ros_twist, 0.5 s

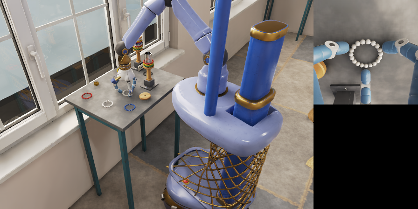R 407 262 810, 0 0 -100, 96 -29 0, 59, tips 0 -37 139, 32 19 139, -32 18 138. Base. Camera -609 891 1609, 62 -51 -60, -64 -76 -2

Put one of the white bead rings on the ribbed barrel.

twist: {linear: {x: 0.002, y: 0.000, z: -0.012}, angular: {x: 0.00, y: 0.00, z: 0.00}}
gripper: {position: 0.050}
thumb: {thumb_x: 0.000, thumb_y: 0.005, thumb_z: -0.003}
index: {index_x: -0.007, index_y: -0.003, index_z: -0.005}
middle: {middle_x: 0.009, middle_y: -0.005, middle_z: -0.004}
cmd_vel: {linear: {x: 0.000, y: 0.000}, angular: {z: 0.000}}
